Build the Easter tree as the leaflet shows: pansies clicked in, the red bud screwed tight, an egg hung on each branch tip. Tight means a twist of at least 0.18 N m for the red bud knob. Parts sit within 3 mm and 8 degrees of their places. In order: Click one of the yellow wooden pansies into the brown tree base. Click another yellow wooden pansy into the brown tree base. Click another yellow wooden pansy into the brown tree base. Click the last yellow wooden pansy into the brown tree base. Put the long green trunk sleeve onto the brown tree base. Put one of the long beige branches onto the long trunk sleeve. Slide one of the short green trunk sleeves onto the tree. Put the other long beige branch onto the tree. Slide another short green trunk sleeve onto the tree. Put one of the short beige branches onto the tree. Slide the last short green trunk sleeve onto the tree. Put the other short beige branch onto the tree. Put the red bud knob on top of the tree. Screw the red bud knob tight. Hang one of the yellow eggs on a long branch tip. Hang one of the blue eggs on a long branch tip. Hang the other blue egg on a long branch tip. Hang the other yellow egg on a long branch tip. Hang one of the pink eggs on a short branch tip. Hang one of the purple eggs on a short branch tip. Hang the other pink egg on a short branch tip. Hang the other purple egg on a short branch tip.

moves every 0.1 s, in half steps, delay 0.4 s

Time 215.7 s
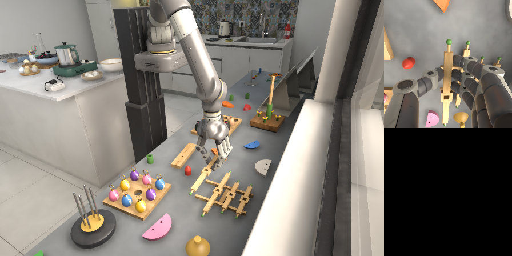C529 R513640444502600495588495453011t500481676i530515678m500515678r470516678e473491494

R550452575500486500500
R550454575503486500500
R547454574503486500500
R543452575500486500500
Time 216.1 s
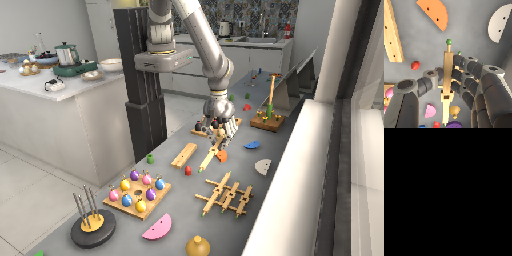C529 R523624458503600494592495460011t500481676i530515678m500515678r470516678e476478504

R541450576500486500500
R546452576502486499500
R550454575502486499500
R549456573502486499500
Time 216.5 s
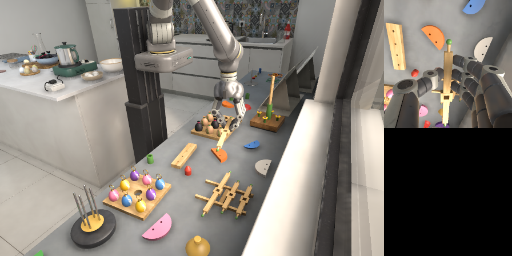C529 R533615472504600495595495469011t500481676i530515678m500515678r470516678e479469515

R550456575500486500500e505478534
R548454572500486500500t500512495i500495498m500491496e503480535
R545454571502486499500
R545456574503486500500
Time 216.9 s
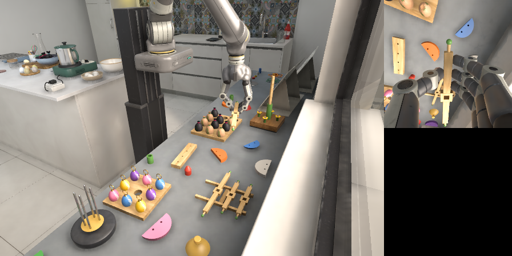C529 R543604489505600495598494480011t500481676i530515678m500515678r470516678e481462525

R547458577500486500500
R550464578500488500500
R554468580502488499500
R554474580502488499500
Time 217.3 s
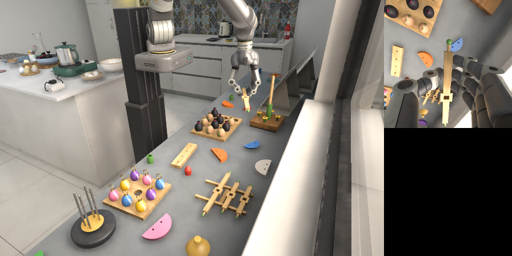C529 R554594505506600495599494490011t500481676i530515678m500515678r470515678e482457534

R553478578500488500500
R552484581500488500500
R552492584502490499500e533510508
R549496580502492499500e535512504
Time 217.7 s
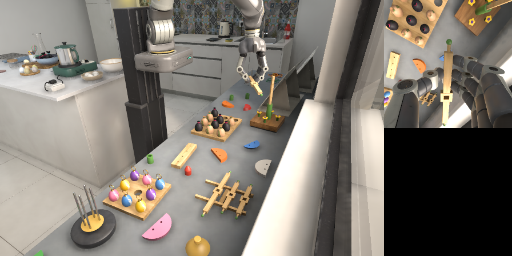C529 R567586524507600496600493501011t500481676i530515678m500515678r470515678e486455541

R544498577500492500500
R542500571500492500500
R539504566502494499500
R536504555502494499500
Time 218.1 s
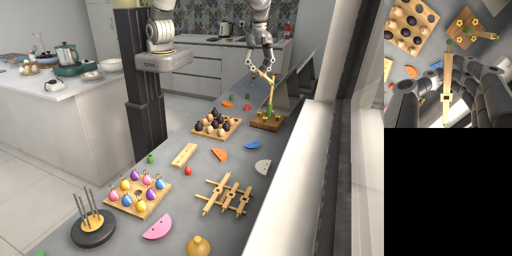C529 R577584540507600496599493508010t500481676i530515678m500515678r470515678e493457543

R532502551502494499500
R529504546
R528506541499498498500
R523508535499498498500
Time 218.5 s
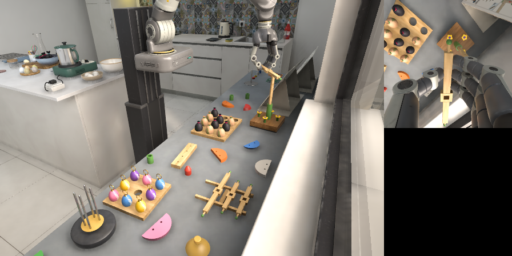C529 R587584557507600497599494514010t500481676i530515678m500515678r470515678e502460546

R519506529
R514506522
R510504517
R507504512
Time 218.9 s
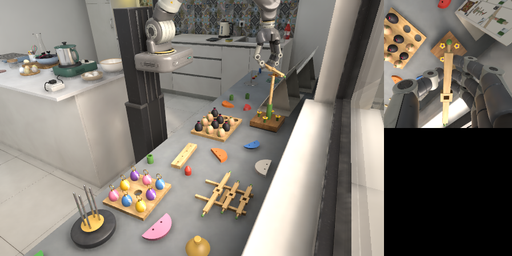C529 R593585565507600497598493516010t500481676i530515678m500515678r470515678e508463548

R503502508
hold
hold
hold
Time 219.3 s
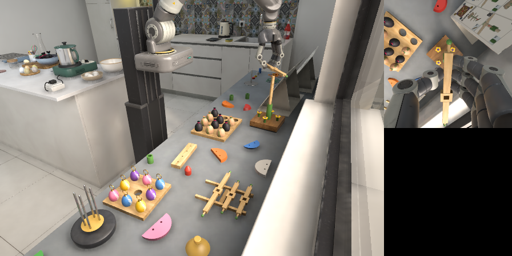C529 R596587570507600497598493516010t500481676i530515678m500515678r470515678e511464549

R502502499
R503504500
R503508500498498501500
R501510502
R501514502
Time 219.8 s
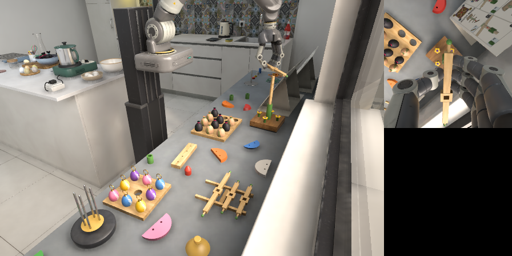C529 R596587570508600497598493516010t500481676i530515678m500515678r470515678e511464549

R501516502
R501514502
R498512501
R497510500
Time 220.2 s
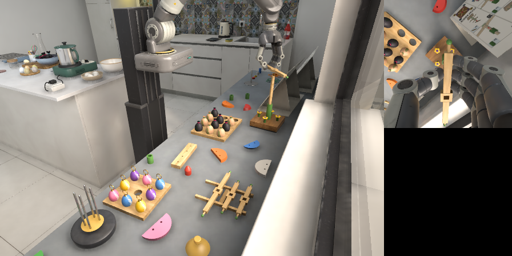C529 R597589571507600497598494517010t500481676i530515678m500515678r470515678e513466549

R498508501
R500506500
R500504500
hold
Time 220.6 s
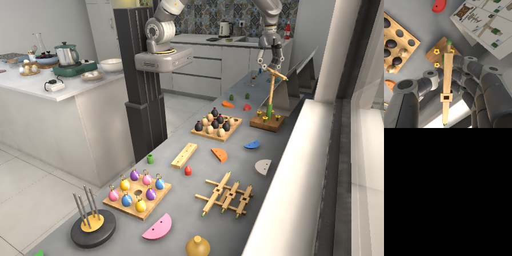C529 R597592571507600497598494517010t500481676i530515678m500515678r470515678e514467549

hold
R500500500
R500502500
R499504498
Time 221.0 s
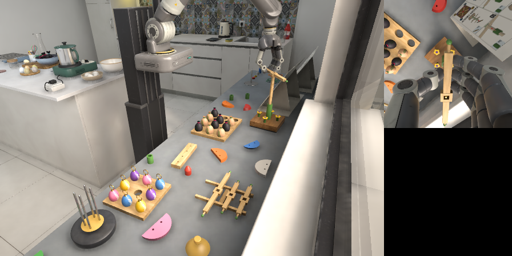C529 R597593571507600497598494517010t500481676i530515678m500515678r470515678e515467549

R499506498
R499506498e504506492
R500506500
R500506500
R498506501
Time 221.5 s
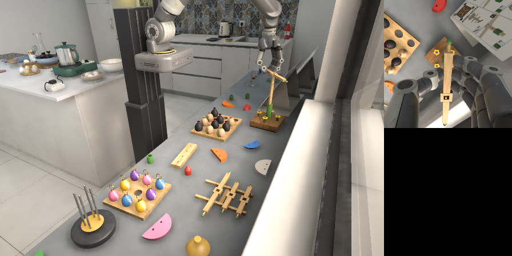C529 R597594571507600497598494517010t500481676i530515678m500515678r470515678e515467549

R498508501
R500510500
R500510500
R500508500t500511496i500496499m500490496r500494497
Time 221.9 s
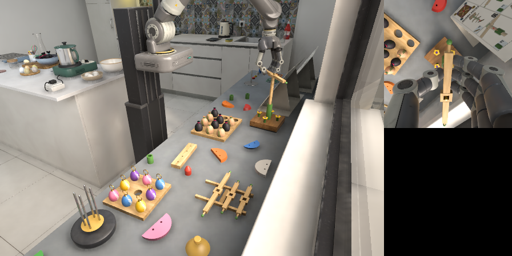C529 R597595571507600497598494517010t500481676i530515678m500515678r470515678e516468548

R498506501
R498506501
R501506502
hold
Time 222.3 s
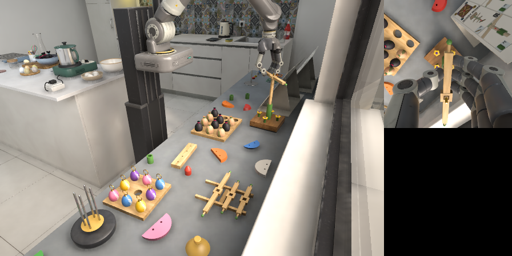C529 R597598571507600497598494517010t500481676i530515678m500515678r470515678e517469548

hold
hold
R498500501501498502500
R498500501504498502500
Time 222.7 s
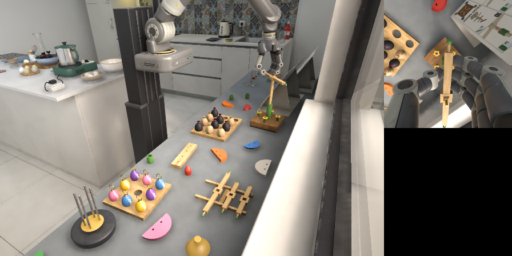C529 R597599571507600496598494517010t500481676i530516678m500515678r470515678e518470548

R500502500506498501500
R500504500
R498508501503500500500
R498512501
R500516500502500499500
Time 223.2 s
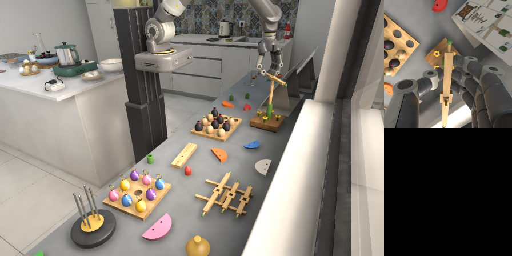C529 R597599571506600498598494518010t500481676i530516678m500515678r470515677e518470546

R500518500
R500520500
R500520500
R498518501
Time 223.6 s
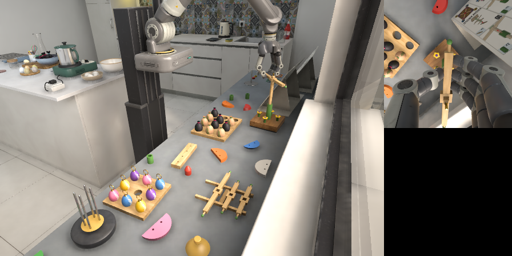C529 R597602571506600500598494518010t500481676i530516678m500515678r470515678e518471545

R497514500
R499508498
Ri500494498r500495499
R500500500
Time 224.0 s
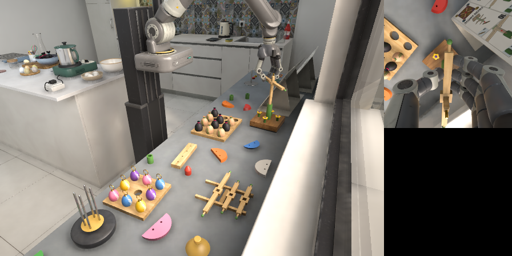C529 R597606571507600500598493518010t500481676i530516678m500515678r470515677e520473545

R500500500
hold
hold
R500504500498500501500
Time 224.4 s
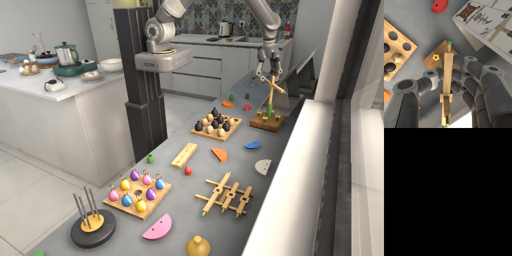C529 R596607571507600500598493518010t500481676i530515678m500515678r470515678e521474545

R501508502496502501500
R501512502
R500516500497502500500
R498520501
R498522501
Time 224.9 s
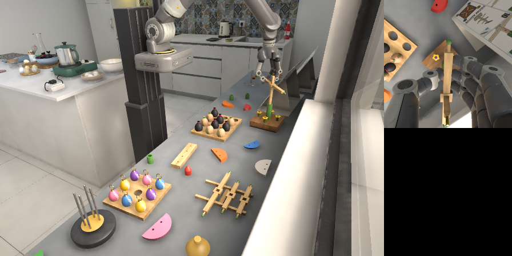C529 R597608570506600499598494518010t500481676i530515678m500515678r470515678e522474546

R500522500
R501522502
R500522500
R500522500
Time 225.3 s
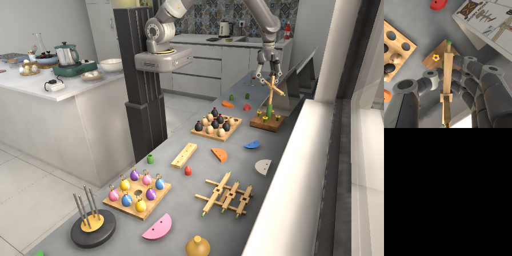C529 R597612571506600498598494517010t500481676i530515678m500515678r470515678e524476547

R500520500
R500516500
R500510500
R498504501
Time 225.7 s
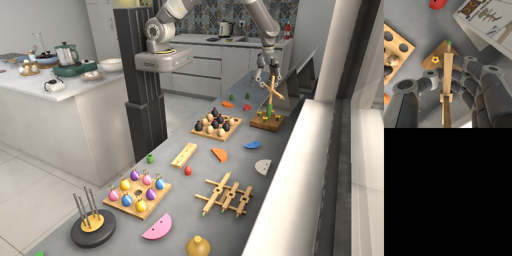C529 R597617571506600498598494517010t500481676i530515678m500515678r470515678e527479547

R498502501
hold
hold
hold
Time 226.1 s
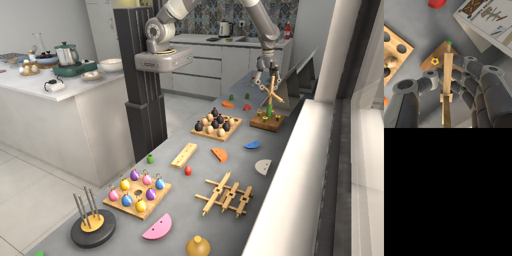C529 R597620571506600498598494517010t500481676i530515678m500515678r470515678e528480547

R500504500
R500508500
R500514500
R500518500
R500518500
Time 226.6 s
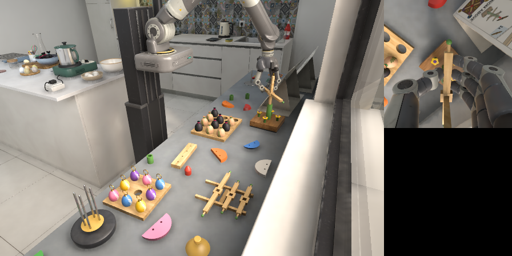C529 R597620571506600498598494517010t500481676i530515678m500515678r470515678e528480547

R500518500
R500518500
R500516500
R500510500
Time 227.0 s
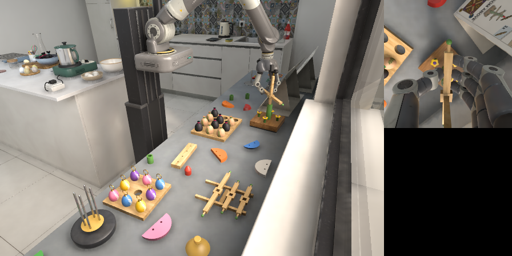C529 R597624571506600498598494517010t500481676i530515678m500515678r470515678e530482547

hold
hold
hold
R500504500
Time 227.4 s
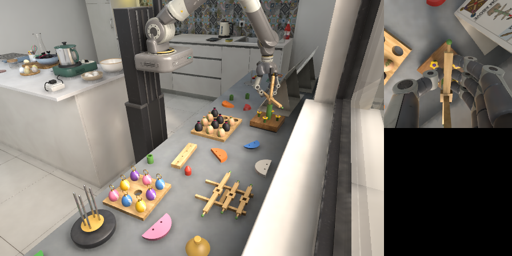C529 R597627571506600498598494517010t500481676i530515678m500515678r470515678e531484548

R500510500
R500514500
R500514503e508512497
R500514503
R498514501
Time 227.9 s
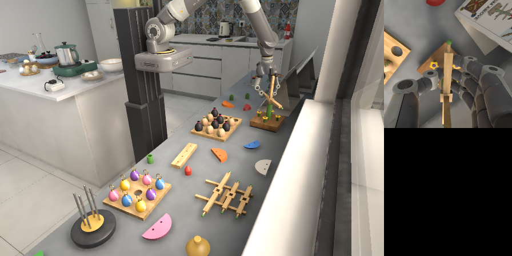C529 R597628571506600498598494517010t500481676i530515678m500515678r470515678e532485548

R498512501
R498510501
R498508501
hold
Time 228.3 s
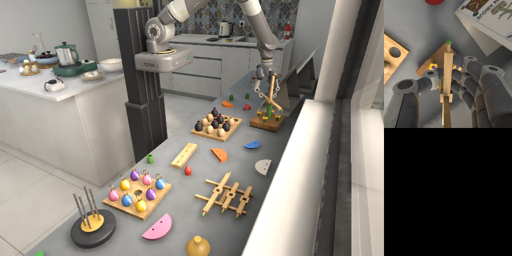C529 R597631571506600497598494517010t500481676i530515678m500515678r470515678e533487547

R501502502
hold
hold
Rt500508498i500496499m500492497r500496499
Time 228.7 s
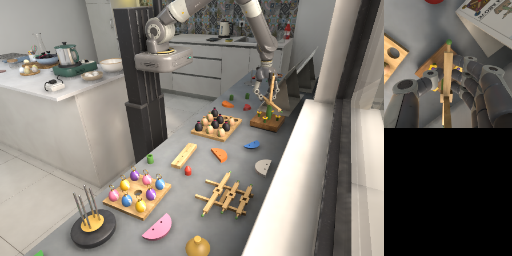C529 R597633571506600497598494517010t500481676i530515678m500515678r470515678e534488547

Rt500503499i500499500m500497499r500499500
Rt500499500i500501500m500501500r500501500
R498500501t500498500i500502500m500502500r500502500
Rt500497500i500504500m500504500r500504500
Rt500496500i500505500m500504500r500505500
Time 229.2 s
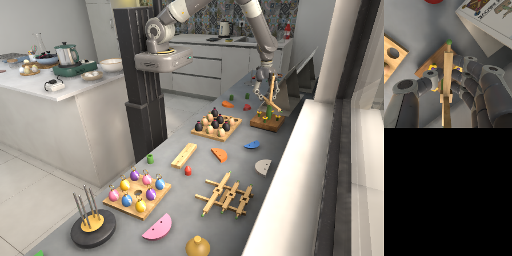C529 R597633571506600497598494517011t500480676i530516679m500515678r470515678e534488548

Rt500488499i500512500m500512500r500512500
Ri500512499m500513500r500512499
hold
Rt500496500i500505500r500505500
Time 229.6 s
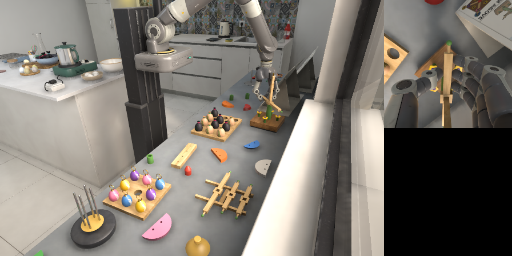C529 R597633571506600498598494517018t500477677i530519679m500518678r470519678e534488548

Rm500502500
hold
hold
hold
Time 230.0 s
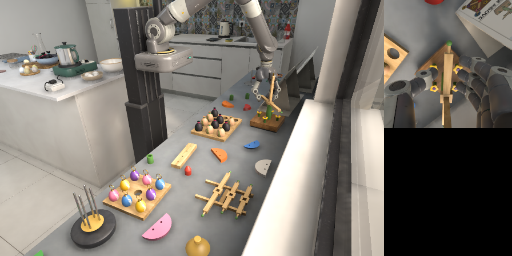C529 R597633571506600498598494517041t500467676i530531678m500531678r470531678e534488547

R500494500
R500486503
R498476507
R496468511498498501500
R487466522497492500500
R475468541494486499500
R464472556492478499500
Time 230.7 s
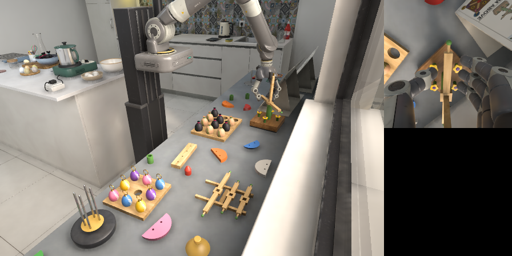C529 R597631571506600498598494517041t500467676i530531678m500531678r470531678e533486548

R460480567489472498500
R461488568488470497500
R465494568489468496500
R475502563491468494500e500492550
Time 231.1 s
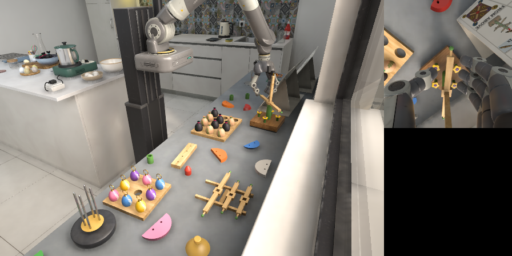C529 R592623580508600494596494528041t500467676i530531678m500531678r470531678e529479554

R482510560491468494500
R491514559492468493500
R493514558494468492500
R493512558493468490500
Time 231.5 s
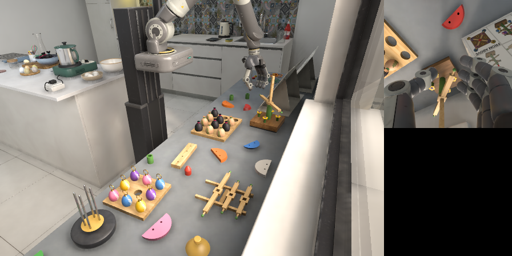C529 R585622593513599489588494548041t500467676i530531678m500531678r470531678e528474567

R494510559493468490500
R493512558493468490500
R493514558494466492500
R494514556492466493500
